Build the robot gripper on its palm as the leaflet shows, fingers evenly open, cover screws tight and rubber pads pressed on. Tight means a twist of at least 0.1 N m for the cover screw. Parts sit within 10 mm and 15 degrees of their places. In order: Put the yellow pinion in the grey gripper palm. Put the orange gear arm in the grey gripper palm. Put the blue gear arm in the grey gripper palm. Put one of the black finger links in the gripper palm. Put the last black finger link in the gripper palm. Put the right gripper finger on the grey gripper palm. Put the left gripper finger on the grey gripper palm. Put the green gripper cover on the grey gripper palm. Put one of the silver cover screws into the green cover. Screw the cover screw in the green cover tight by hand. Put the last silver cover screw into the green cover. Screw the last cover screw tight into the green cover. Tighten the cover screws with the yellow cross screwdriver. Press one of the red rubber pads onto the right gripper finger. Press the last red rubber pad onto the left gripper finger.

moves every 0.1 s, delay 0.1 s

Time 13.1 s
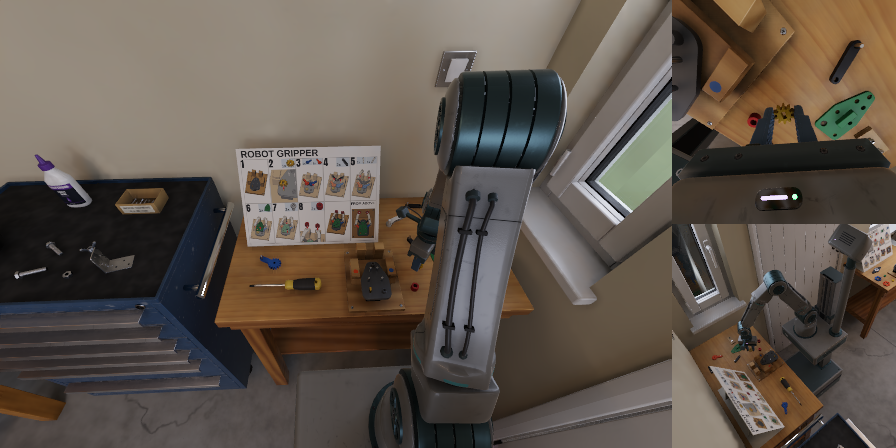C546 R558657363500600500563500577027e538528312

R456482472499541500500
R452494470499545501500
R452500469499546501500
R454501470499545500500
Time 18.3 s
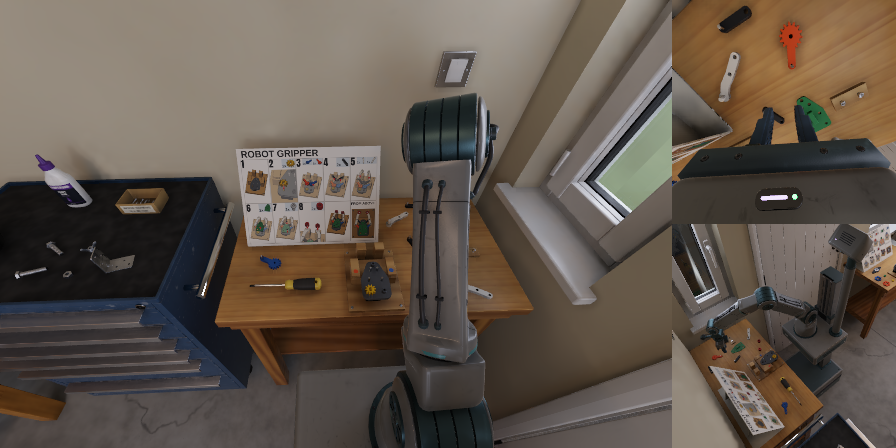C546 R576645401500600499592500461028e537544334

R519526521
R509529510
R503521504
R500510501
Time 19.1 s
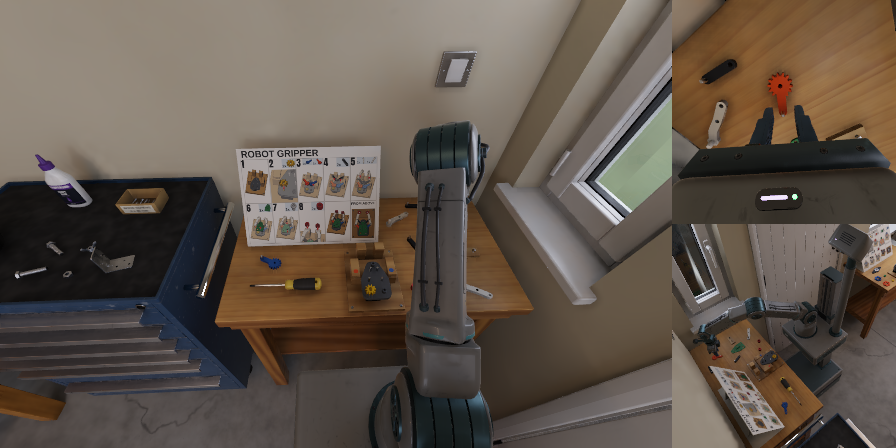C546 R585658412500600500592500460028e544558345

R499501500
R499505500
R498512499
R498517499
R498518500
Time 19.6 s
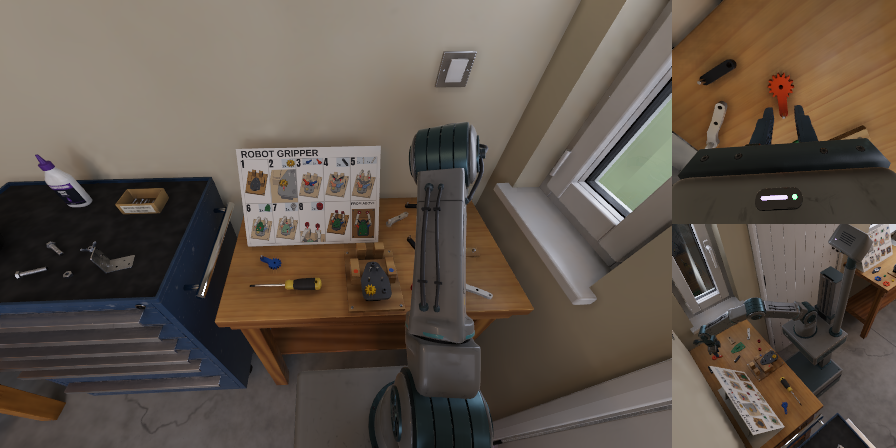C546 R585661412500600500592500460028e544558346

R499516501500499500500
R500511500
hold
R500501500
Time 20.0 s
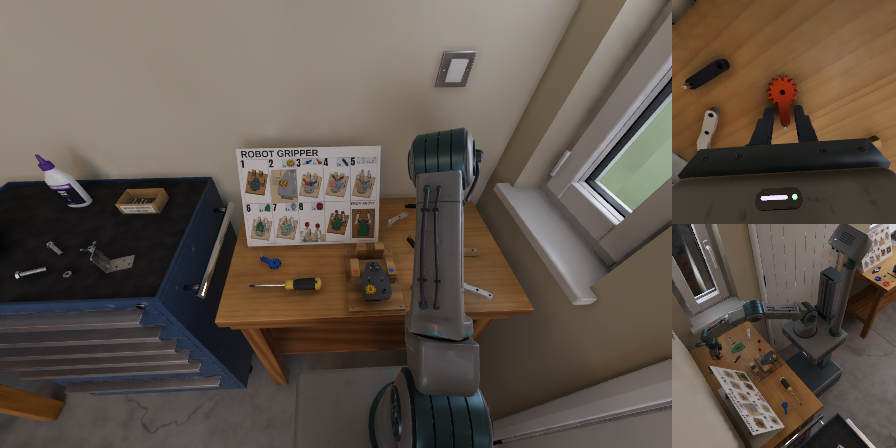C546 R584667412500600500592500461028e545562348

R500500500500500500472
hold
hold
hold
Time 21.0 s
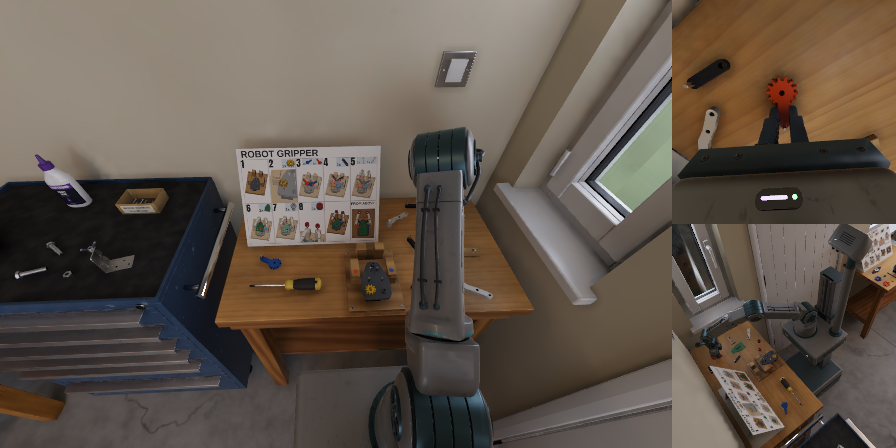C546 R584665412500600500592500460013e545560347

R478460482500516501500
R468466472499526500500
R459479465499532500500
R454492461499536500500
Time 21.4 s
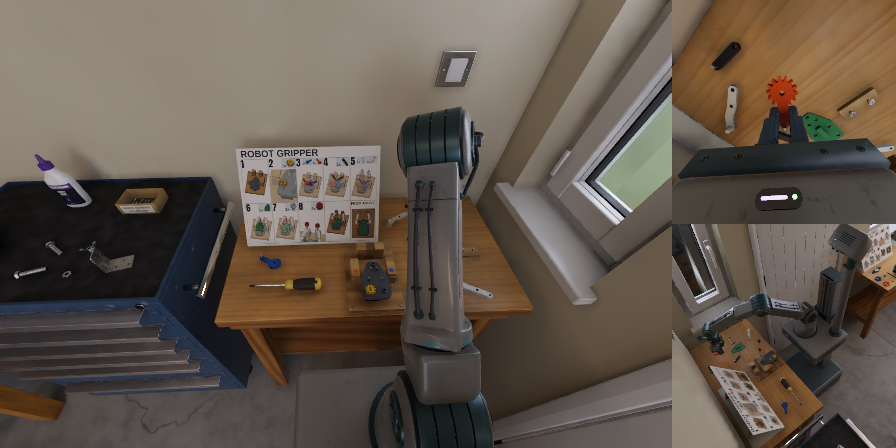C546 R576649404500600501580500440013e535548338

R453499460499538500500
R453500459499538500500
R453500459499537500500
R453501459499537501500e467485466
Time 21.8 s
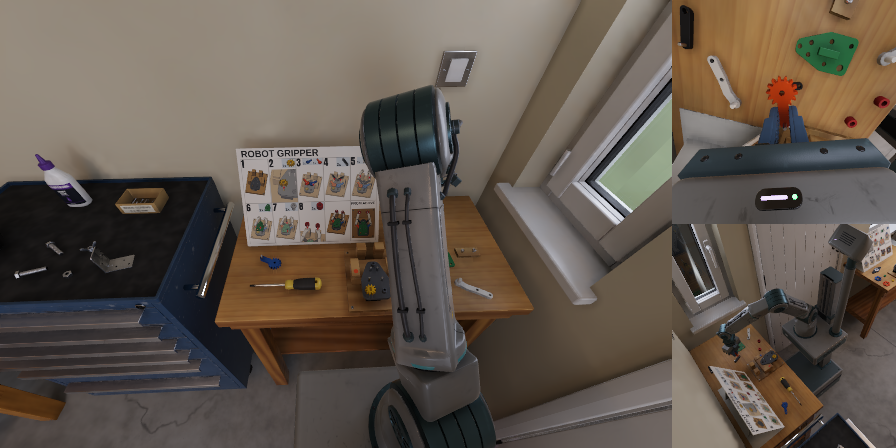C546 R556647387500600500536500407013e520537324

R453501460499538501500
R453500460499538500500
R453500460499537500500
R455501461499536500500
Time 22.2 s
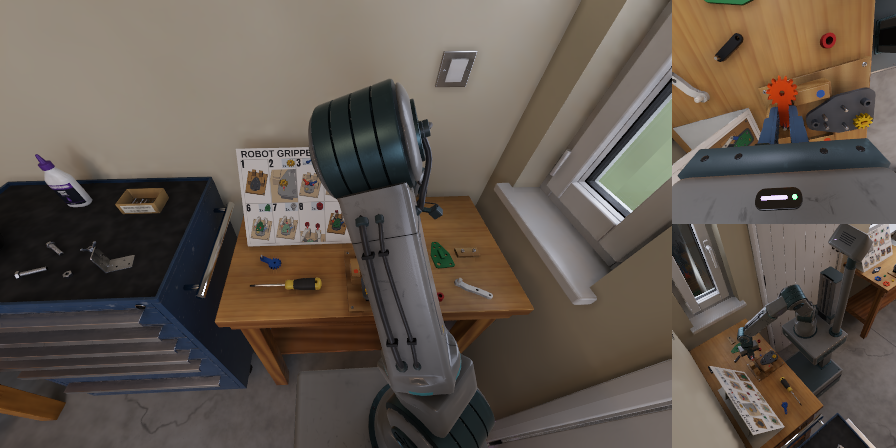C546 R535647370500600500480500402013e507531308

R462502467499531500500
R470503474499525500500
R482505484499515500500
R492505493500507500500
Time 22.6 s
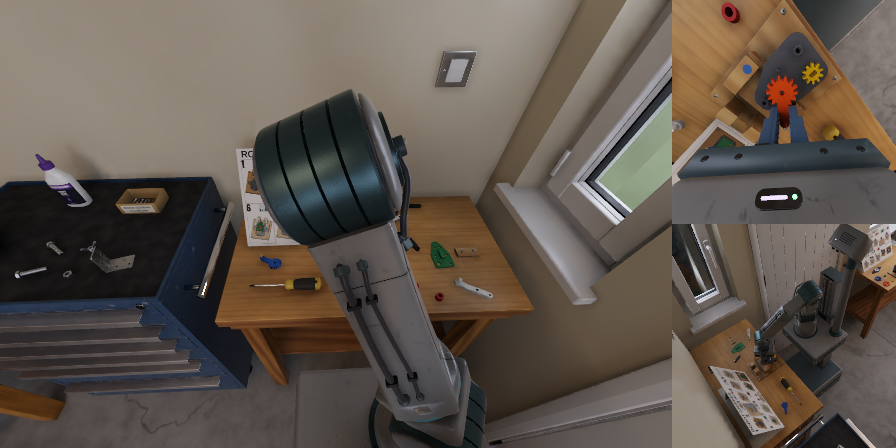C546 R518647355500600500438500422013e499529294

R498503499
R499501500
hold
hold
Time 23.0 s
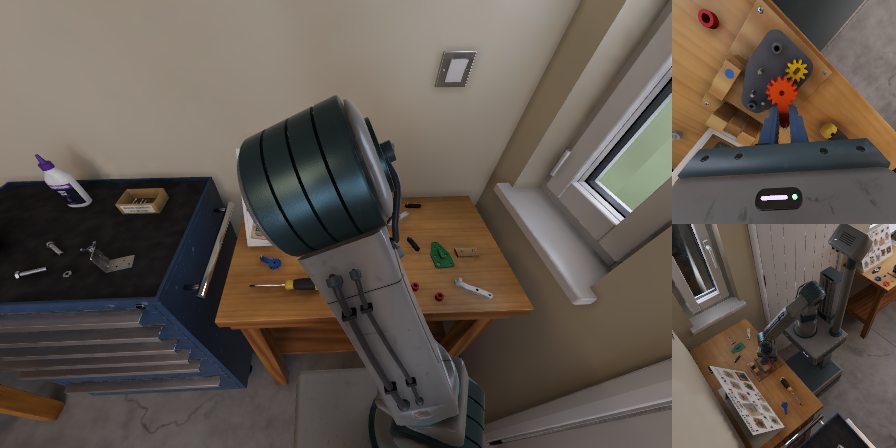C546 R516649353500600500433500426013e497529293

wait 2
R500501500
hold
R501501501
R501502501
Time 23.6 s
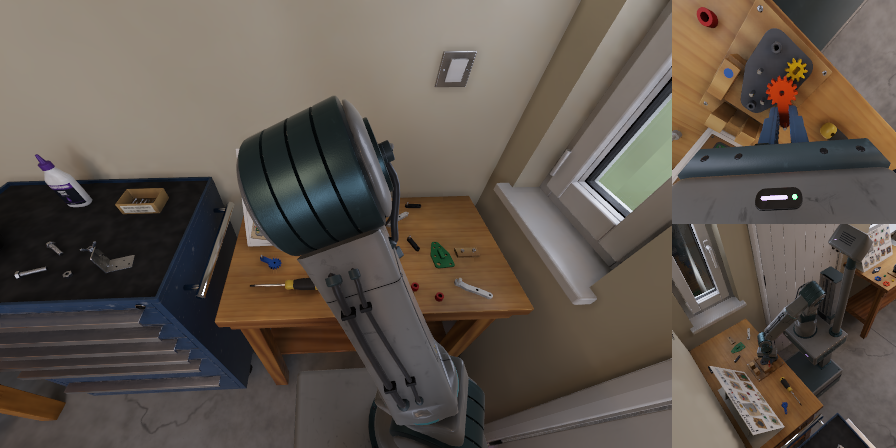C546 R516649353500600500433500425013e497529293

R500502500
R500502499
R500502500
R500502500
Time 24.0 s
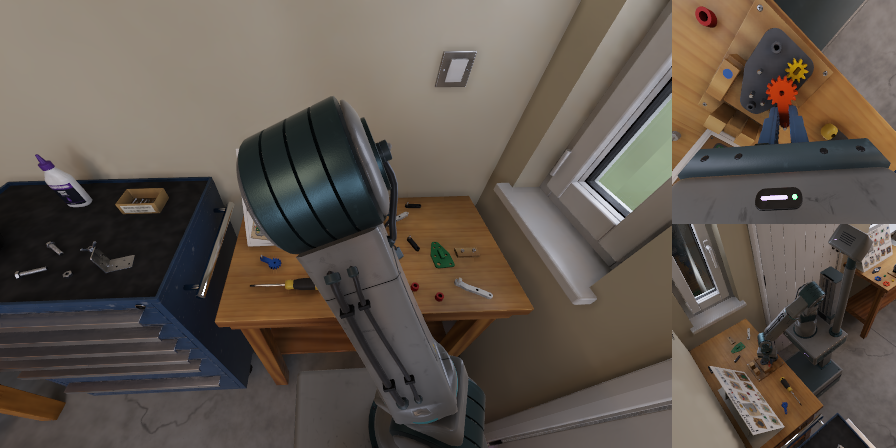C546 R516650353500600500433500425013e497529294

R500503500
R500504500
R500505500
R500505500
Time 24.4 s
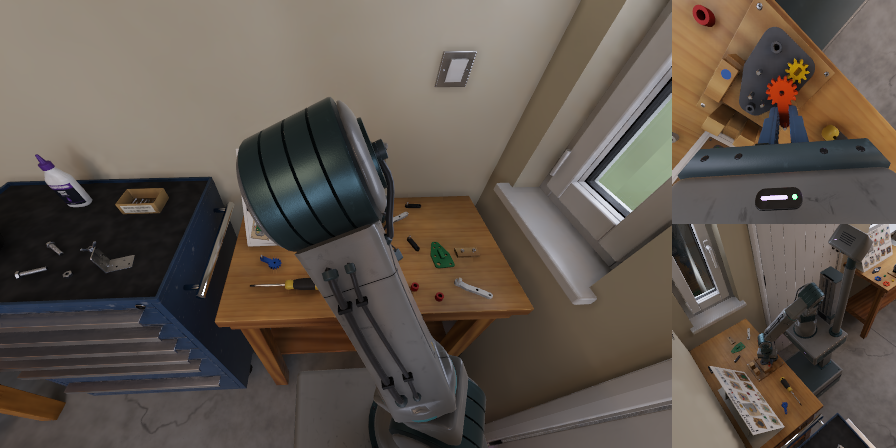C546 R516652353500600500433500425013e496530295

R500505500
R500504500
R500503500
R500501500500499500510
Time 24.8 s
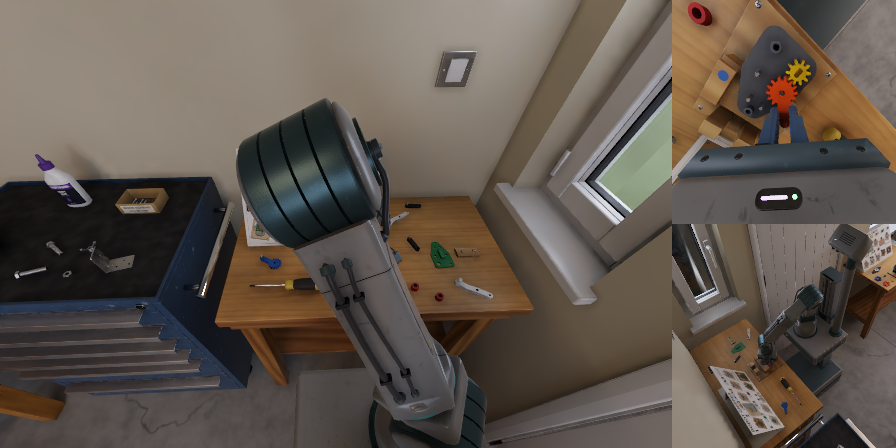C546 R516654353500600500433500425013e496531296

R500500500500499500505
R500500500500500500500
hold
hold
hold
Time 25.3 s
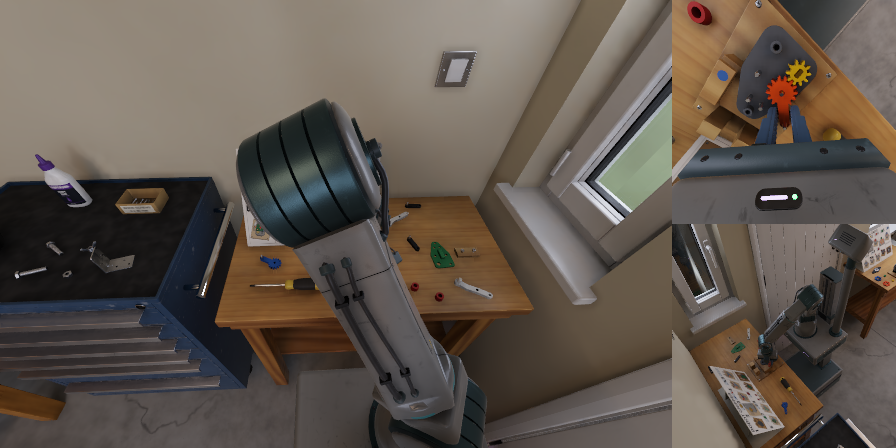C546 R516654353500600500434500425018e496531297

R500495500
R500489500500499500500
R496481501500493500500
R490476503500485500500
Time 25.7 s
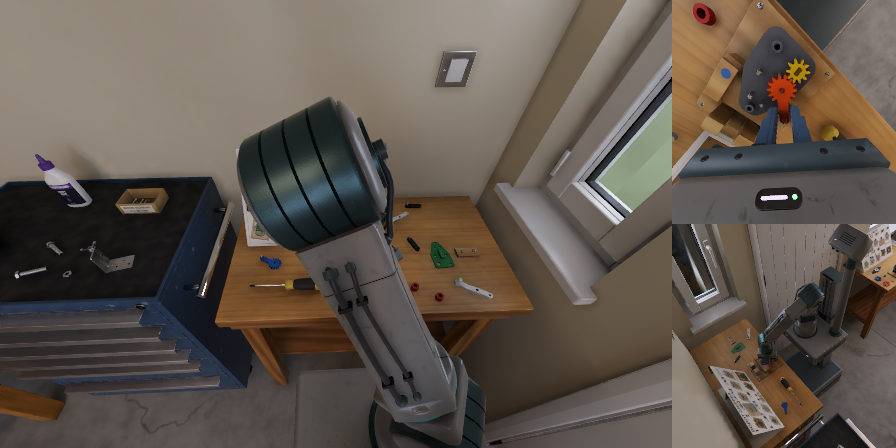C546 R516651353500600500435500424018e496530295

R480481506500472500500e506494489
R472491509500459500510e503498497
R466497511500452500500e502500503
R464499511500449500500e501501506
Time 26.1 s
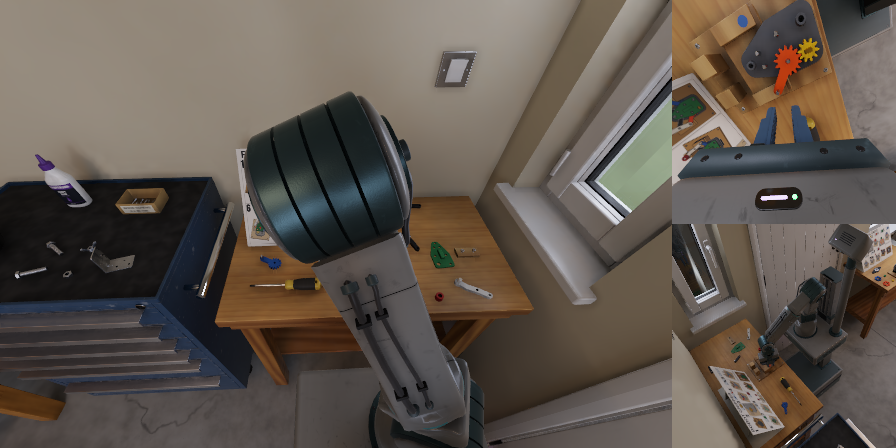C546 R506644356500600500478500402028e499527290

R464499511500447501500e499502508
R464500511500447501500
R463500511501447501500
R463499511501447500500
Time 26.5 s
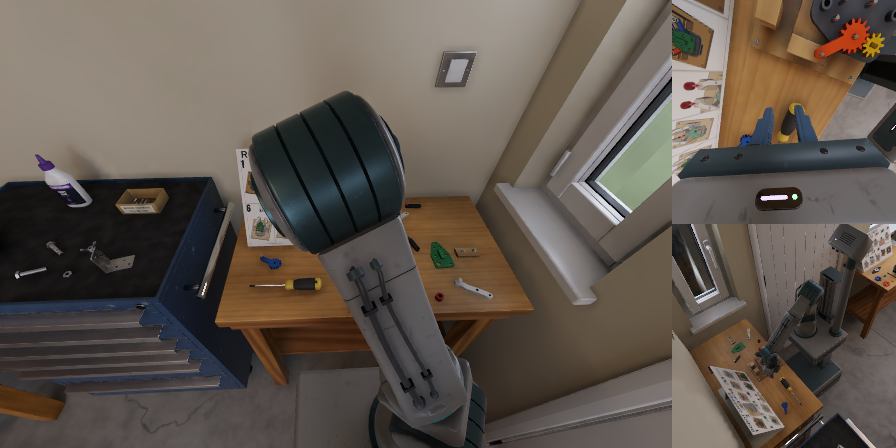C546 R490644361500600500555500416028e499528293

R464499511500448500500
R464499511500448501500
R464500512500447501500
R463500511500447500500
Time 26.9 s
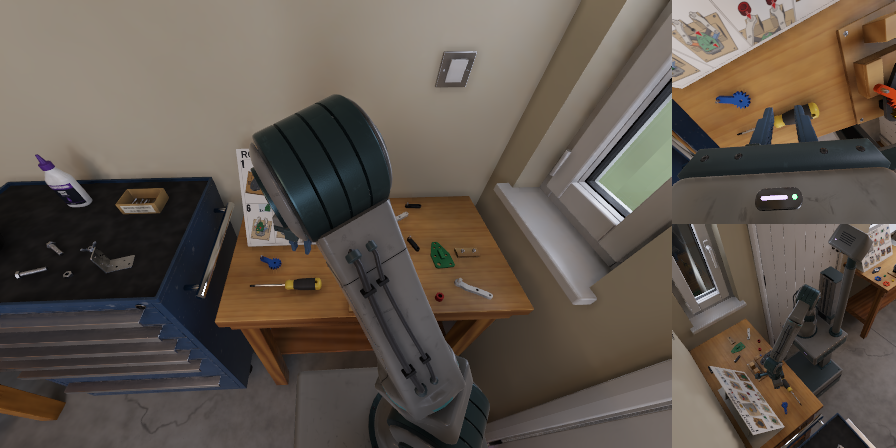C546 R474644366500600500598500481028e497531298

R463500511501448500500e491511513
R464500511501448501500e491511513
R464501510500448501500
R466506510500451500500
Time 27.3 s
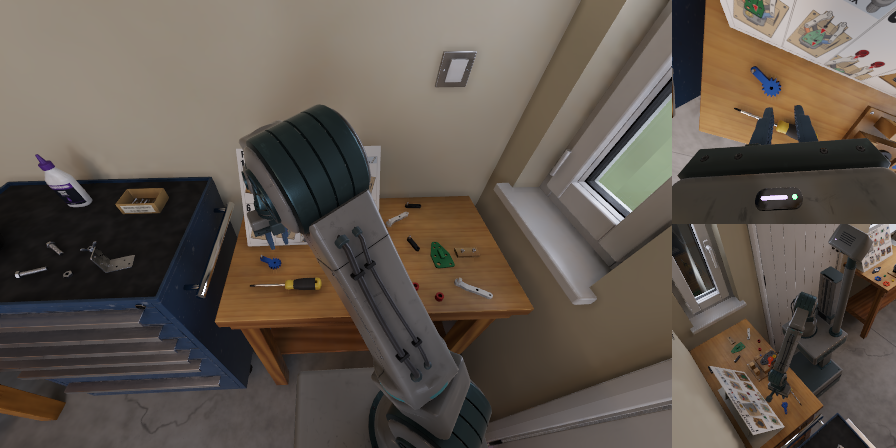C546 R458644370500600500582500557028e494535305

R473518508500462500500
R481527506500473501500
R490527504500485501500
R497522501
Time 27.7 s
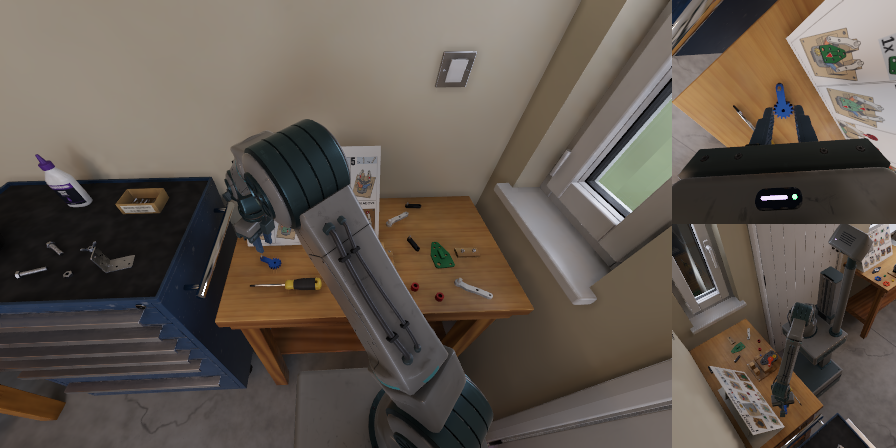C546 R447653373500600499543501590028e490543313

R500512500501499500500
hold
hold
hold
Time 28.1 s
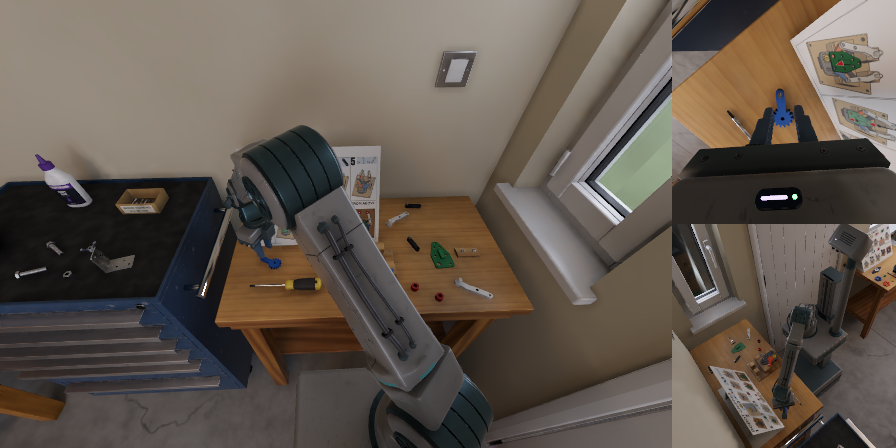C546 R447657373500600500541500591028e488545315

R500500500
R500501499
R500503499
R499509498
R499516497
R499519497
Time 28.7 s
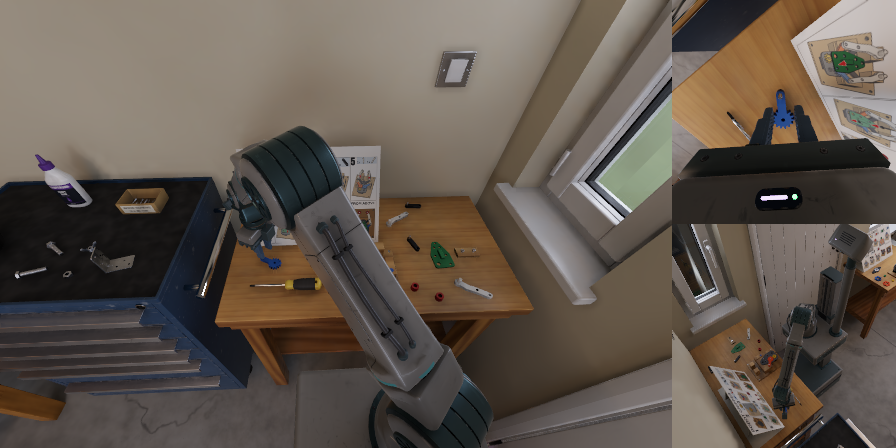C546 R446659373500600500541500591028e487546316

R499519499
R500514500
R500508500
hold
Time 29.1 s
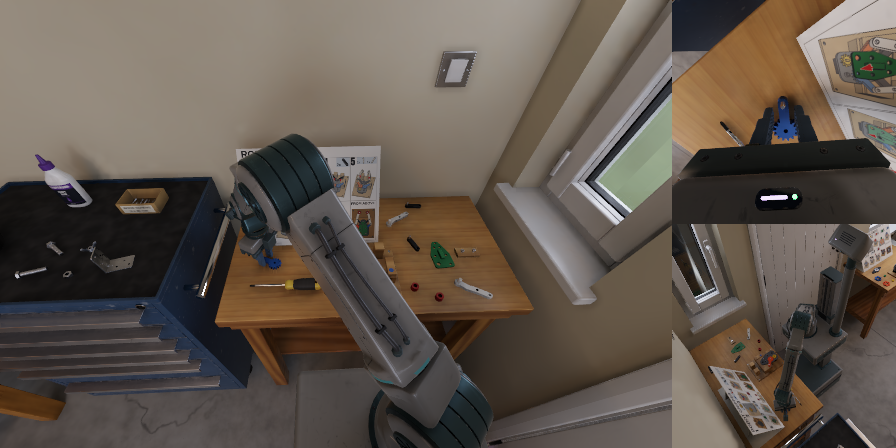C546 R446667372500600500541500591028e485550318

R500501500
R500500500500500500472
hold
hold
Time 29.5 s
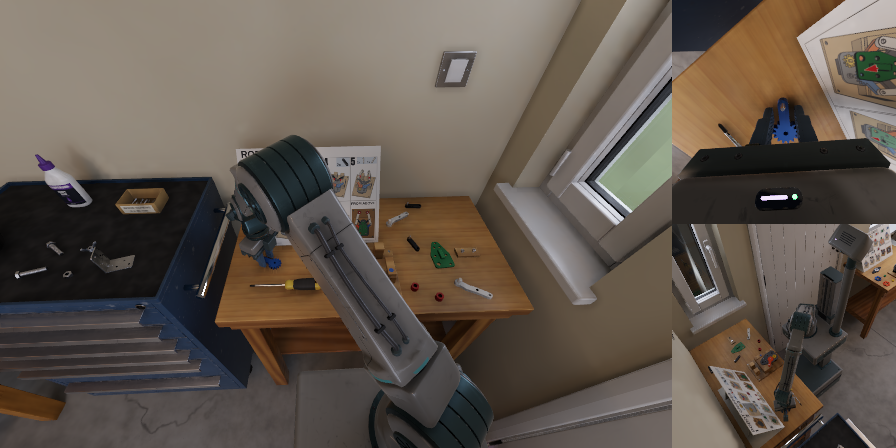C546 R446668372500600500541500591028e485550318

hold
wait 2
R500495500
R501488500
R505474499500502500500
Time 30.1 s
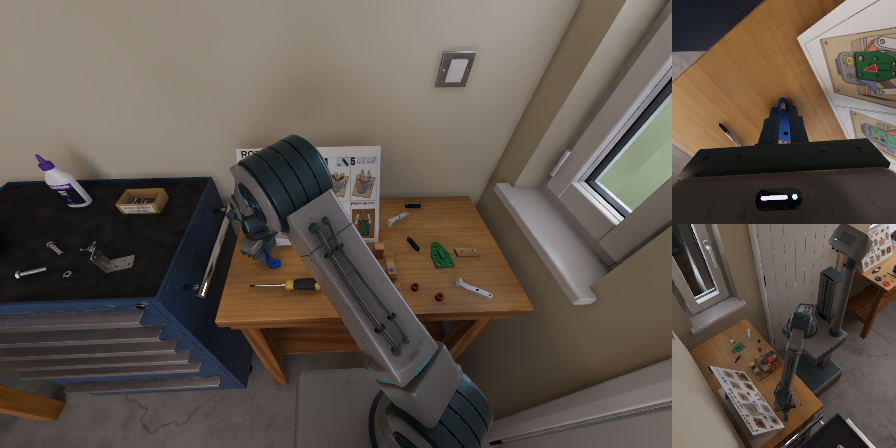C546 R446667372500600500541500591013e485550318

R512462497500506500500
R526457494500515500500
R541461491499524500500e524470474
R552474489499531500500
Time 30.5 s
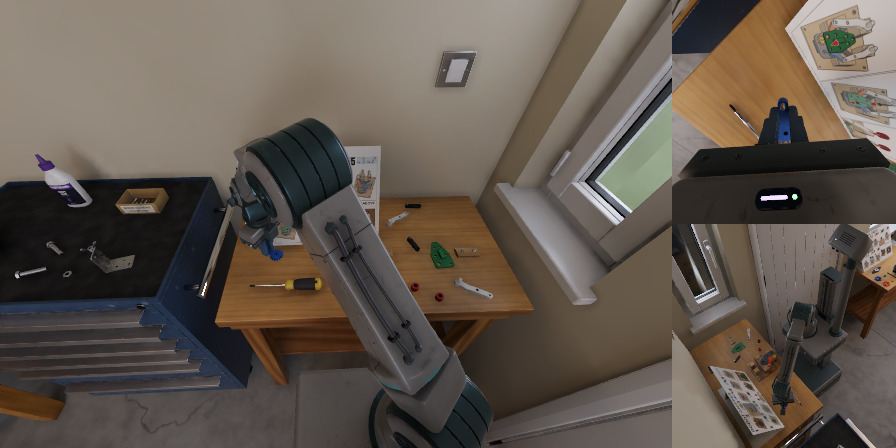C546 R452653371500600501551500586013e492540312

R557488488499535500500
R560497488499537499500
R561500487499537499500
R561500487500537499500
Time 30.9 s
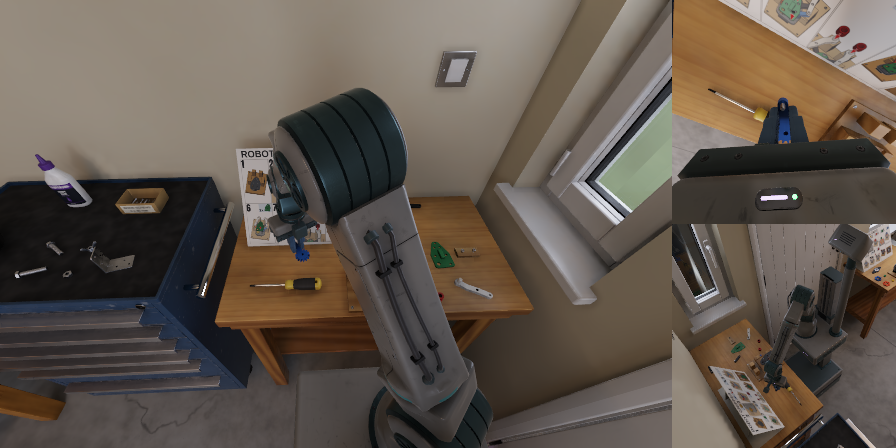C546 R476645366499600500587501550013e502530303

R560500487500537500500
R560500487499536500500
R560501487499536500500
R560501488500537499500e515494493
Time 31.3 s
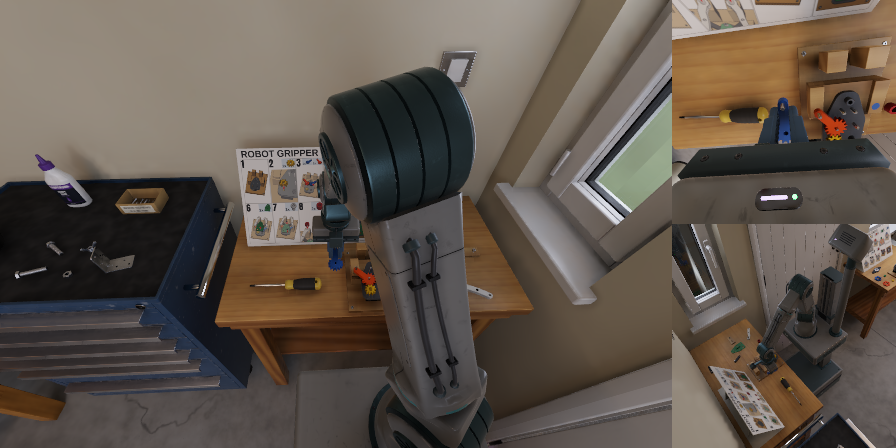C546 R502645361499600500600501496013e512525298

R558500488500536499500e513495494
R551502489499531499500
R543505491499526500500
R528509494500517500500
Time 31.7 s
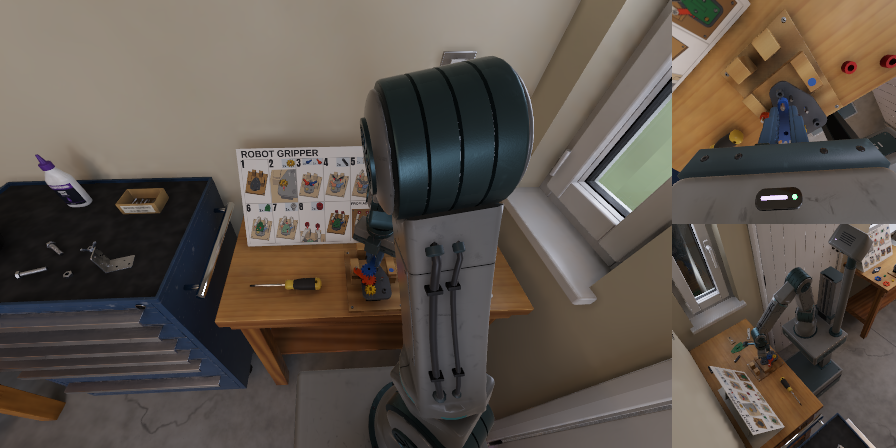C546 R527646356499600500585500447013e519523296

R514510497500508499500
R505507499500503499500
hold
hold
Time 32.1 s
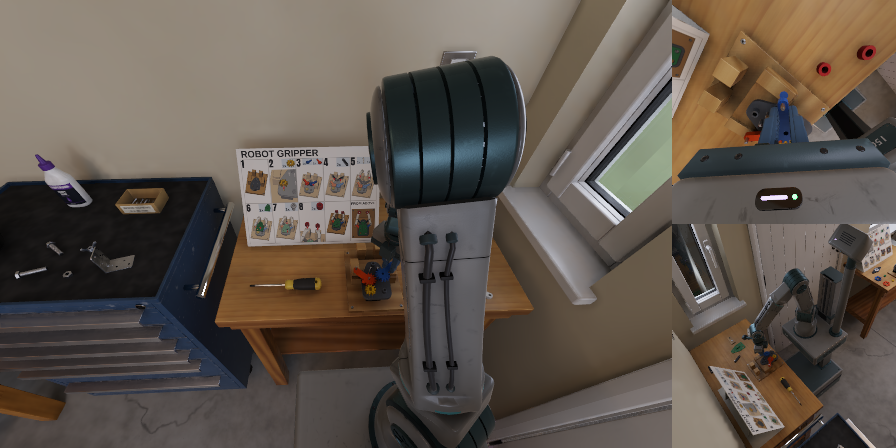C546 R536649354500600500574500433013e520524299

hold
hold
R500501501
hold
R501502500
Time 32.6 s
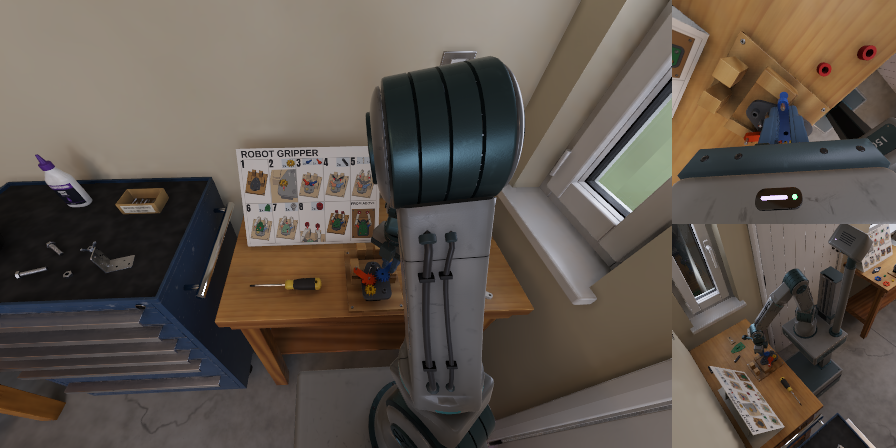C546 R535649355500600500574500433013e519524299

R501503500
R500503500
R500502500
R500501500
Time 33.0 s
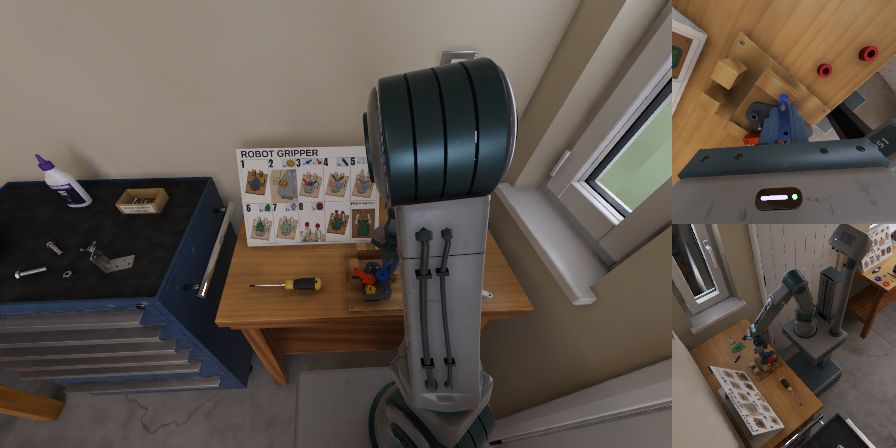C546 R536651355500600500574500433013e519524300

R500502500
R500503500
R500503500
R500504501
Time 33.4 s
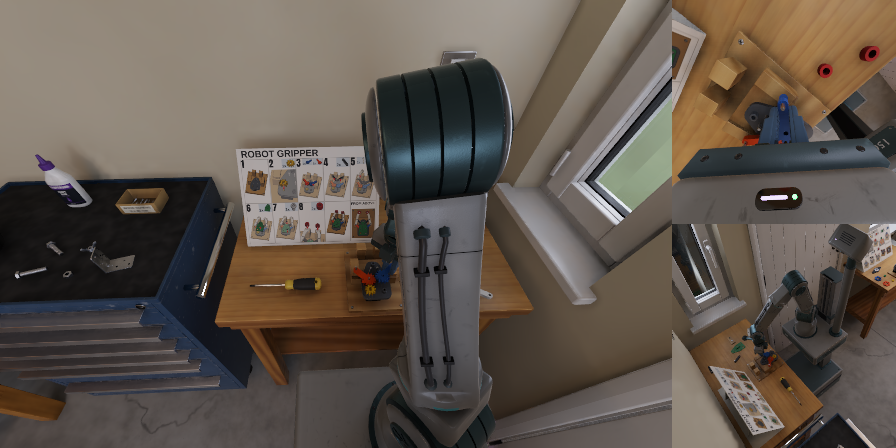C546 R536651354500600500574500433013e519525301

R500505501
R500506501
R499505500
R499504500
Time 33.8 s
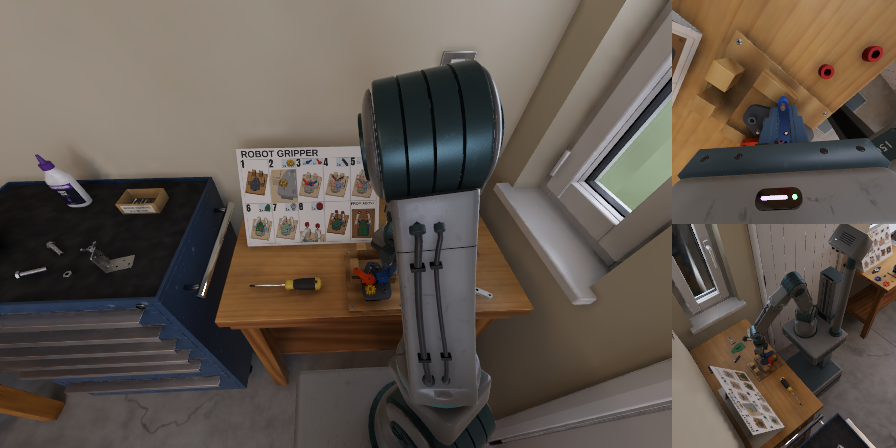C546 R536654354500600500574500433013e518525303

R500503501
R500502501500500500510
R500500501500500500505
R500500500
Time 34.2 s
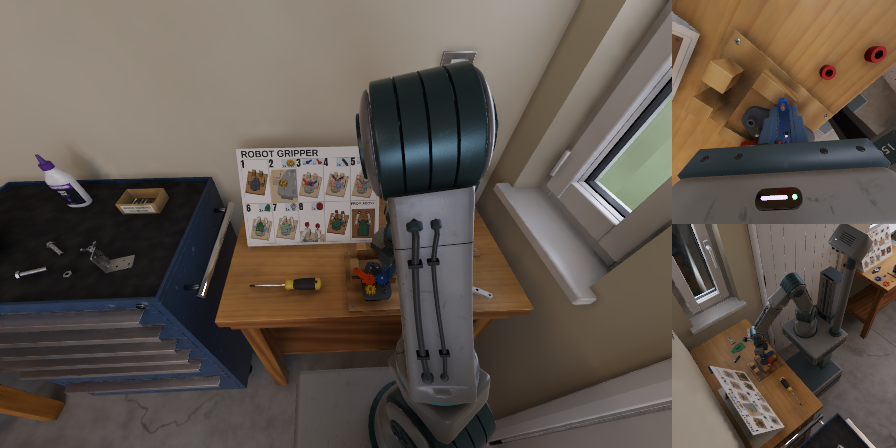C546 R536655355500600500574500433022e518526304

hold
hold
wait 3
R500495499
R501490501500499500500
